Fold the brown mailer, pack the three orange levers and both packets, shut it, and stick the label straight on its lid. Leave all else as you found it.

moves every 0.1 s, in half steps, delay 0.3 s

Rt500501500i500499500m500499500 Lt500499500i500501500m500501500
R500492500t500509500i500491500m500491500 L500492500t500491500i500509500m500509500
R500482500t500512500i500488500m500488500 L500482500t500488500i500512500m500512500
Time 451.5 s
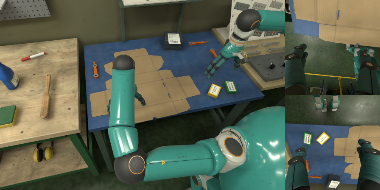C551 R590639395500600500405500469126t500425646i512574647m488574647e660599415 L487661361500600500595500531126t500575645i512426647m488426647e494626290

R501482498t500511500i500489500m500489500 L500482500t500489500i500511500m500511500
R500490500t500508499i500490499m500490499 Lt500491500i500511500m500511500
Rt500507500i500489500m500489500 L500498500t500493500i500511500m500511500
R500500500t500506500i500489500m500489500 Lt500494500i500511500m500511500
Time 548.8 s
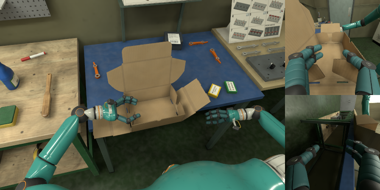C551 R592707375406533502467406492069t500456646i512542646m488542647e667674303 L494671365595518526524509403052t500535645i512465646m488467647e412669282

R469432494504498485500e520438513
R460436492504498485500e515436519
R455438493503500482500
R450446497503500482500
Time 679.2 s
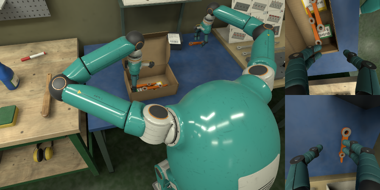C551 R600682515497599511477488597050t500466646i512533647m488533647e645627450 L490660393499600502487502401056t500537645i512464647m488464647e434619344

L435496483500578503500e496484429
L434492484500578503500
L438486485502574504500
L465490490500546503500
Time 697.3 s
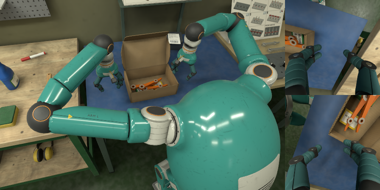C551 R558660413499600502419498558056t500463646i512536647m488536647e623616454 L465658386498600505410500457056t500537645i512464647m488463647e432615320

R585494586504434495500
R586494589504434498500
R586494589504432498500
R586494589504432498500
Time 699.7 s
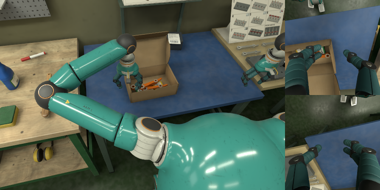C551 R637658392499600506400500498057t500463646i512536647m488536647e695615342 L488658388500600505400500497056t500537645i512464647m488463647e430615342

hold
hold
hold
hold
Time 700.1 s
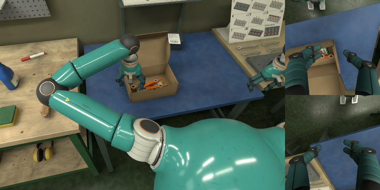C551 R639658388500600505400500501057t500463646i512536647m488536647e696615338 L489658388500600505400500500056t500537645i512464647m488463647e430615343

hold
R495500504498502503500 L498500503498496499500m500501500
R465500516483512515500 L484496508489480489500
R431502530468522528500 L468494516477464477500
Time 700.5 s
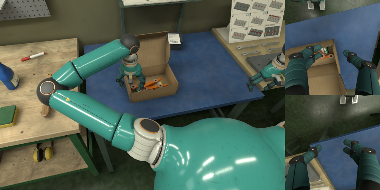C551 R639658388500600505400500501057t500463646i512536647m488536647e696615338 L489658388500600505400500500056t500537645i512464647m488463647e430615343

R412506539460528535500 L461494521469456471500
R411506540459530537500 L460494522469454471500
R414504537460528535500 L463494519471452472500
R414504537462528536500 L461494518471452472500
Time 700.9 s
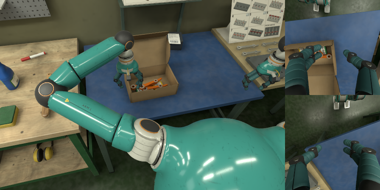C551 R629658392485598490402487513057t500463646i512536647m488536647e690623352 L485657390511599495402510482056t500537645i512464647m488464647e429615340

R414506537462530536500 L461494518471454472500
R415506535459530537500e462544539 L461494518471454472500
R413506534461528538500e464544533 L461494518469454471500
R413508534462528536500 L461494518471454472500
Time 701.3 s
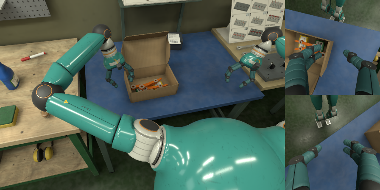C551 R609659399456584469413470540057t500463646i512536647m488536647e681633365 L477655394536591482419522446056t500537645i512464647m488464647e428615337

R413508534460530535500 L462496516471454472500
R413506534461530538500 L462494516471454472500
R413508534461530538500 L462496516471454472500
R414508533462530536500 L463496515471454472500
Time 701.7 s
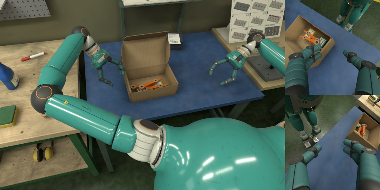C551 R589660406429558459434466567057t500463646i512536647m488536647e673644372 L470653398561577480448521417056t500537645i512464647m488464647e427617336

R428506525468524528500e470550502 L469496511475462476500
R443506519476518522500e476540499 L475496509481470483500
R449504517480516520500e472548496 L481498508484474485500
R452508513481514518500e469556494 L484498508485476486500e495512491
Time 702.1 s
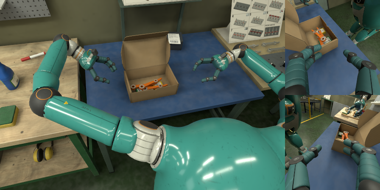C551 R573660413412529463456473585057t500463646i512536647m488536647e666655374 L463652401579561489478510403056t500537645i512464647m488464647e427618334

R454512505489510511500e474544495 L482498507487478487500e491528488
R457514497495506506500e477528497 L482500507487480487500e491534488
R456516494496504505500e478522499 L482498507487480487500e491532488
R458518496495504504500e477520500 L485498506489482489500e493528487
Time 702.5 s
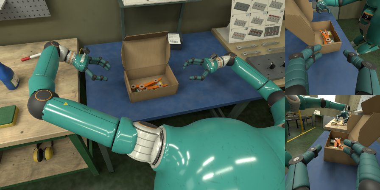C551 R561661417405509471470483594057t500463646i512536647m488536647e660665373 L459651403587549499499499400056t500537645i512464647m488464647e426619332

R466516494495502504500e482516501 L483500512484476485500e494532485
R482506497499502502500 L479498521479464479500e491542483
L484504541475460476500e495558491
L504510566480468480500e506576525
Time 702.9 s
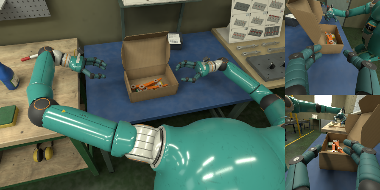C551 R551665416404505474474486595057t500463646i512536647m488536647e655670373 L455650405591542508513489401056t500537645i512464647m488464647e424625329

L529516583487480487500e519580555
L546514581e527566566
L554516561e527554556
L555504537e518536529
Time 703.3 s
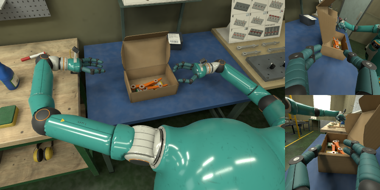C551 R549665415403504475475486596057t500463646i512536647m488536647e654671373 L454651416592529526535469412056t500537645i512464647m488464647e425641333

L544498519
L524500505
hold
hold
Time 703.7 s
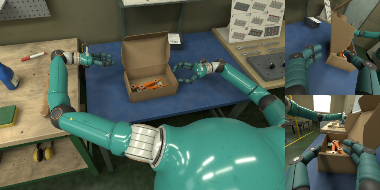C551 R549666416403504475475486596057t500463646i512536647m488536647e654671373 L463653427592529528536468413056t500537645i512464647m488464647e429649340

hold
R500512507 L498496506
R499526514 L499494514
R499532512 L499494517
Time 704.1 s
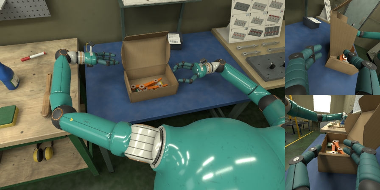C551 R549665415403504475475486596057t500463646i512536647m488536647e654671373 L466653428592529528537468413056t500537645i512464647m488464647e429650341

R499530504 L503496515503502500500
R500522500500500500500 L515496507503504500500
L527496498501508498500
L534496498500510497500
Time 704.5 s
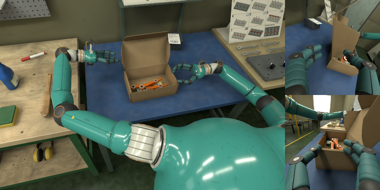C551 R549669417403503475475486596056t500463646i512536647m488536647e651673373 L466652431592528528536468412056t500537645i512464647m488464647e431650344

Rm500499500 L536498502501510496500
L537500508501510496500
Rt500498500 L534500511500510497500
L533500516501508498500
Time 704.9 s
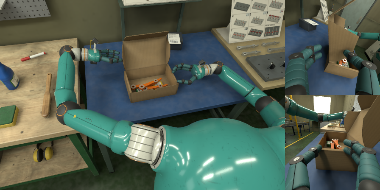C551 R549670417403502475475487596056t500463646i512536647m488537647e651674373 L472651431594527523531469410056t500537645i512464647m488464647e432651346

L531502519
L530504523t500499500
Rm500498500 L527504524
L518504516
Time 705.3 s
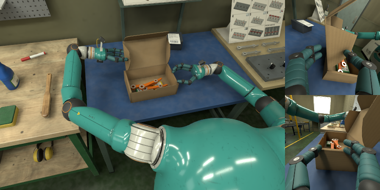C551 R549670417403501475475487596056t500463646i512536647m488537647e651674373 L479651433595525517524469408056t500537645i512464647m488464647e435653351

Rt500498500
hold
hold
Rt500497500
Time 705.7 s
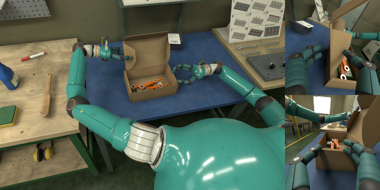C551 R549670417403501475475487596056t500463646i512536647m488537647e651674373 L484652436595525517524469408055t500537645i512464647m488464647e438654355

hold
Rm500498499 L499502504
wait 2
Rt500497500 Lt500500501
Rm500498500
Li500504500m500504500
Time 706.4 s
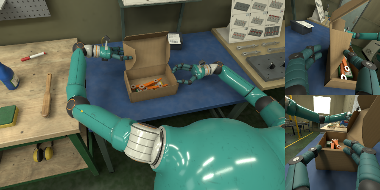C551 R549670417403501475475487596056t500463645i512536647m488537646e651674373 L484652436595525517524469408056t500537645i512464647m488464647e438654355

L502500504t500500499i500505500m500505500
L504500505i500505500m500505500
L504502505i500505500m500505500
L504502505i500506500m500505500
L504502505i500506500m500505500
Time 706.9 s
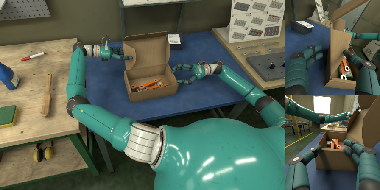C551 R549670417403501475475487596057t500463645i512536647m488536646e651674373 L484652437595525517524469408052t500537645i512468647m488468647e438654355

L504502505i500506500m500506500
L506502505i500506500m500506500
L506502505i500506500m500505500
Li500506500m500506500
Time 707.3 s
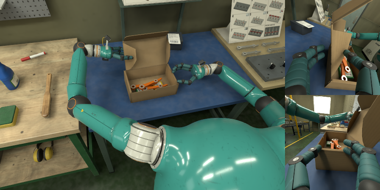C551 R549670417403501475475487596057t500463645i512536647m488536646e651674373 L484652437595525517524469408046t500537645i512474647m488473647e439654356

Rm500498501 L504502505i500506500m500506500
L505502506i500506500m500506500
L505502506i500506500m500506500
L504502505i500506500m500506500
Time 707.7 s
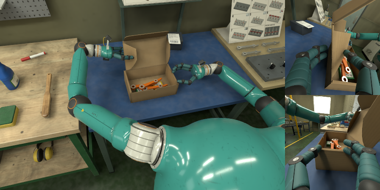C551 R549670417403501475475487596057t500463645i512536647m488536646e651674373 L485653438595525517524469408040t500537645i512480647m488480647e439654356

L504502505i500506500m500506500
L504502505i500506500m500506500
L504502505i500506500m500506500
Rm500499500 Li500506500m500506500
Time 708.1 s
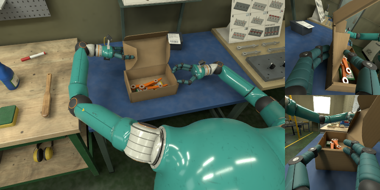C551 R549670417403501475475487596057t500462645i512536647m488536647e651674373 L486653438595525517524469408034t500537645i512486647m488486647e440654357

Li500506500m500506500
Rt500497501 Lt500494500i500504498m500504498
Lt500493500
Rm500499500 Lt500490499i500505497m500504497
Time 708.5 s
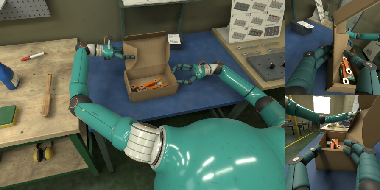C551 R549670417403501475475487596057t500462645i512536647m488536647e651674373 L486653439595525517524469408028t500537645i512493647m488492647e440654357

Rm500499499 Li500506498m500505498
Rt500497500 Lt500493499i500507498m500506498
L499500502t500493499i500508497m500507498
Lt500492499i500508497m500507498
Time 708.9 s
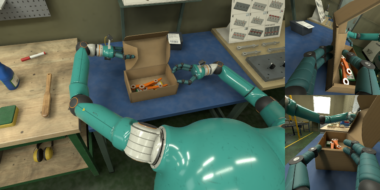C551 R549670417403501475475487596057t500463646i512536647m488536647e651674373 L487653439595525517524469408020t500532645i512495646m488495645e440654357

Lt500492498i500508497m500507497
Lt500491497i500508497m500508497
Lt500491497i500507497m500508497
Lt500491498i500507498m500508497
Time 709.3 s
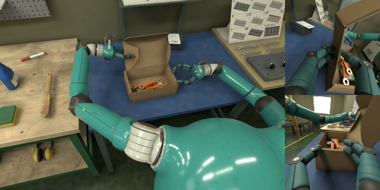C551 R549670417403501475475487596057t500463646i512536647m488536646e651674373 L487653439595525517525469408009t500526645i512501645m488500645e440654357

Lt500491498i500507497m500509497
Lt500489497i500508497m500509496
Lt500488496i500509496m500511495
Lt500490497i500507497m500508496
Rt500497500 L498500499t500497499i500502499m500503499
L496500495t500501500i500499500m500499500
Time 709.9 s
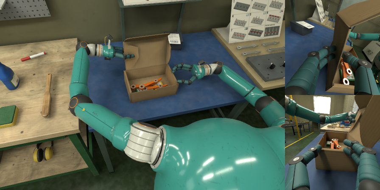C551 R549670417403501475475487596057t500463646i512536647m488536646e651674373 L487653439595525517525469408004t500524644i512503645m488502645e440654357

L495498494t500502500i500497500m500497500
L495498494t500503500i500496500m500497500
L496500495t500504500i500496499m500497499
L496500495t500513500i500477500m500481499
Rm500499500 L496500495t500524500i500468499m500464498
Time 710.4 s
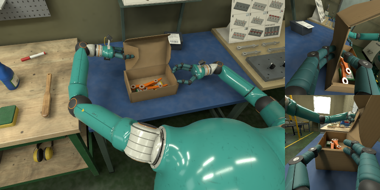C551 R549670417403501475475487596057t500463645i512536647m488536646e651674373 L486652438595525517525469408011t500527645i512499646m488498646e439654356

L496498495t500535498i500463500m500453496
L496500495t500541495i500468501m500461499
L496500495t500540492i500470501m500473501
L496500495t500515499
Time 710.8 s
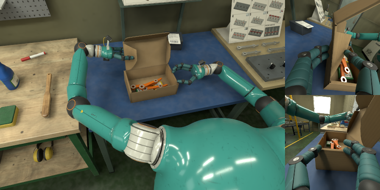C551 R549670417403501475475487596057t500463645i512536647m488536646e651674373 L485652436595525517525469408061t500549645i512472646m488469645e438654354

L496500495t500497503e493492492
L495500496t500485505
L495500496t500487504
Rt500496500m500499501 L495500496t500490502
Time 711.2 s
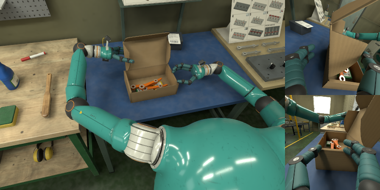C551 R549670417403501475475487596057t500463645i512536647m488536646e651674373 L485651435595525517525469408121t500582641i512445647m488443646e437654353

L489500494t500493501
L462502491499496502500t500496500
Rm500499500 L428502485499492502500t500498500
Rm500499500 L404500474
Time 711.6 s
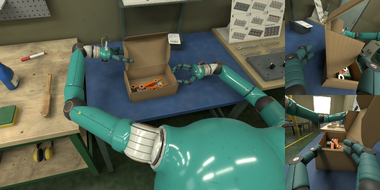C551 R549670417403501475475487596057t500463645i512536647m488536647e651673373 L483651433595525517525469408106t500566645i512443647m488442646e436653351

L401494462t500501500
L426476436
Rt500497500 L461462420t500499500e463486426
L487472442t500497500e476494446
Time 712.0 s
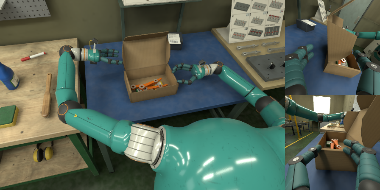C551 R549670417403501475475487596057t500462645i512536647m488536647e651673373 L468651429594525521528469409104t500564645i512443647m488442646e433651347

L497490480t500495500e493500482
Lt500495500
Rm500499499
hold
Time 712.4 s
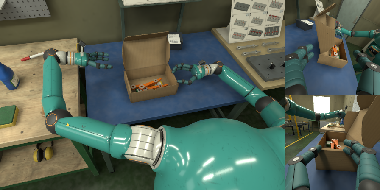C551 R549670417403502475475487596057t500463645i512536647m488536647e651674373 L460645416594526521528469409102t500562645i512443647m488442646e427648335

hold
R502522501499500494500t500497501 L500502510t500493500i500507500m500509500
R502526501496500495500 L502500517t500489500i500511500m500513500
R502528501494500495500m500499500 L504500521i500511500m500512500
R502530501492500494500 L506500522500502500500t500492500i500511500m500512500
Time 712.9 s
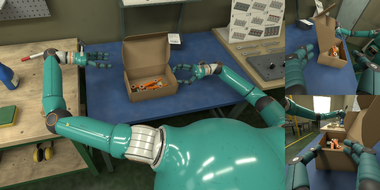C551 R549670417403501475475487596057t500462645i512536647m488536646e651673373 L460645416595526520528469409099t500559645i512443647m488442646e427648335

R502530501 L503500522t500495500i500511500m500512500
R502530501493502492500m500498500 L503500522t500495500i500512500m500512500
Rt500499500 L503500522t500494500i500512500m500512500
Rm500497500 L504500521500502500500t500492500i500512500m500510500
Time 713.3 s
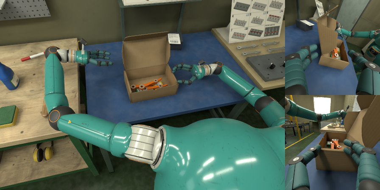C551 R549670417403501474474488596059t500461646i512536647m488537646e650674373 L461644420595525519527469409075t500548645i512455647m488456646e429648341

Rt500499500 L504500521t500490500i500505500m500505500
Rt500500499 L505500524t500488500i500505500m500504500
Rm500496500 L503500522t500498500i500503499
L503498522500502500500t500490498i500511498m500510498
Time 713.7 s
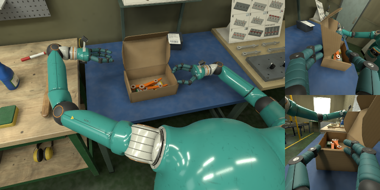C551 R549670417403501474475488596059t500461646i512536647m488538647e651674373 L462644424595525518526469409054t500540645i512469647m488469647e431648346

L503500522t500498500i500501500m500501500
Rt500500501m500495500 L503500522t500488498i500507499m500506499
Rt500501501 L503500522t500499501i500496501m500496501
L504498521503502500500
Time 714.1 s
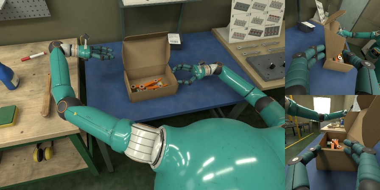C551 R549670417403501475475488596058t500461645i512536647m488538647e651674373 L462644427595525518525469408043t500533645i512473646m488473646e434647350

L502502514
Rm500494499 L504502508500500500500
Rt500501500 L515500507
L531500509
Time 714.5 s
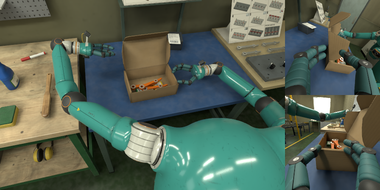C551 R549670417403501475475488596058t500462646i512536647m488538647e651674373 L463643432595525517524470408037t500528645i512474647m488473646e437646356

L539502512
L539502512
Rm500493499 L539502512
L539502512
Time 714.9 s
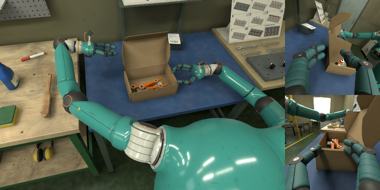C551 R549670417403501474475488596058t500462646i512536647m488538647e651674373 L468643433595525517524470408039t500528646i512473647m488472647e437648356

Rt500502500 L539502512
L537500508502500501500
Rt500502499 L529498489513500503500e485508476
Rm500492499 L519496469526498505500t500501500e469510451
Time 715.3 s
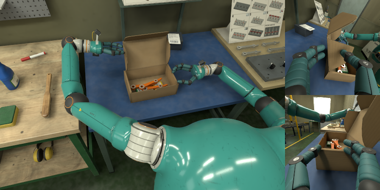C551 R549670417403501474475488596058t500462646i512536647m488538647e651674373 L475643435595525517524470408039t500529646i512473647m488472647e438650356

L513500457537500508500
L513504454543502510500
L510508455547506511500
R502530501492500491500m500492498 L507512455549510512500
